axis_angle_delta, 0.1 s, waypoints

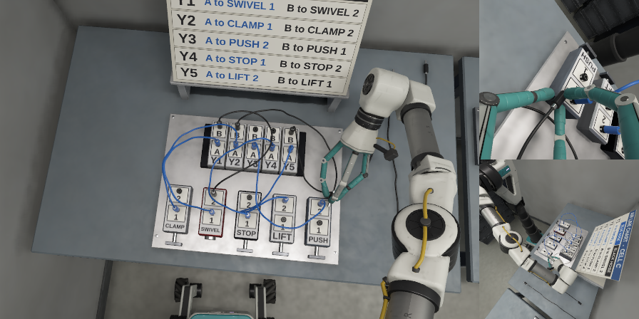R 481 -288 51, -71 26 -66, -1 92 38, 15, tips 0 -14 199, 12 7 199, -12 8 199. Base. Camera 310 -67 1083, 24 1 -97, 2 -100 -1

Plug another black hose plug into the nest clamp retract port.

position: -0.1 0.0 -0.2; rotation: -0.04 0.94 -0.34 0.1; gripper: 1.6; thumb: 0.0 -0.1 0.0; index: -0.1 -0.1 0.0; middle: -0.1 0.1 0.0
